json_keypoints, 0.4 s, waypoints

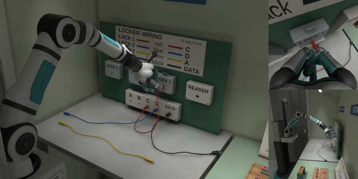R 804 -101 211, 61 -41 -68, -79 -28 -54, 32, tips 0 20 122, -21 6 82, 15 21 147, -15 21 147, 11 13 101. Base. Camera -394 -711 788, 77 48 -41, 53 -85 1
{"arm": {"points": [730.6, -51.1, 292.7, 824.1, -93.4, 225.3, 783.0, -107.8, 197.3], "thumb": [0.0, 19.6, 121.5], "index": [-20.9, 6.1, 82.4], "middle": [15.3, 21.1, 146.6], "ring": [-15.1, 21.1, 147.0], "little": [11.3, 13.3, 100.5]}, "base": [0.0, 0.0, 0.000]}

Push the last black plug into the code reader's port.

{"arm": {"points": [683.3, -34.0, 339.7, 778.6, -75.7, 273.7, 733.7, -91.5, 243.0], "thumb": [0.0, 27.0, 108.2], "index": [-19.6, 6.4, 91.8], "middle": [15.3, 21.3, 146.5], "ring": [-15.2, 21.2, 147.0], "little": [17.8, 9.5, 94.0]}}
